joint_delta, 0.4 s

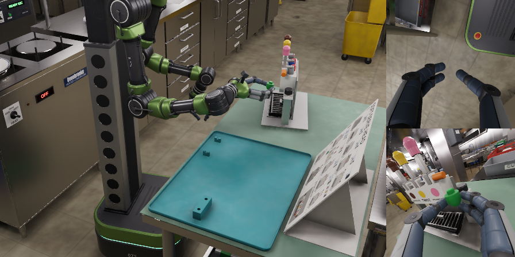R joints 16 -1 113 95 -82 37, 590 -154 1065, 87 49 -8, 45 -84 -30, 19, tips 0 -13 145, 12 25 147, -12 21 145. L joints 2 -27 109 0 -110 0, 249 227 677, 19 1 -98, -98 -4 -19, 20, tips 0 19 145, 12 -18 147, -12 -18 147. Torso joints 608. Base. Camera 679 -1668 1772, -21 83 -51, 97 24 0

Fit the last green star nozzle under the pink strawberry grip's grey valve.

R369425448525702313485t500506498i500489497m500499500 L500501499500500501501t500500500i500500500m500500500 B500500500
